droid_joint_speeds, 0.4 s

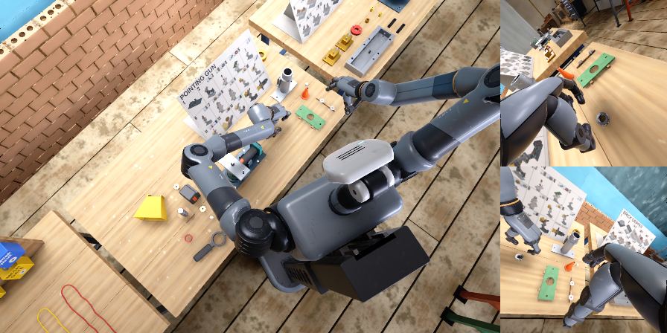R joints 3 146 -44 144 -18 -11 145, 392 -318 258, 0 0 -100, 100 0 0, 96, tips 17 -13 122, 29 106 123, 6 107 125, -18 107 121. L joints 71 26 -101 89 62 -23 15, 495 -125 56, 1 0 -100, -23 97 0, 23, tips 17 -19 108, 26 -73 109, 6 -44 75, -13 -40 67. Torso joints 691. Base. Camera 36 259 1302, 26 -14 -96, -48 -88 0

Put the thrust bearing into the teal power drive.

[0.00, 0.00, 0.00, 0.00, 0.00, 0.00, 0.00, 0.00, 0.000, 0.000, 0.000, 0.000, 0.000, 0.000, 0.000, 0.000, 0.000, 0.000, 0.000, 0.000, -0.09, -0.09, -0.04, -0.10, -0.04, 0.05, -0.06, 0.76, 0.000, 0.000, 0.000, 0.000, 0.000, 0.000, 0.000, 0.000, 0.000, 0.000, 0.000, 0.000, 0.000, 0.000, 0.000, 0.000]
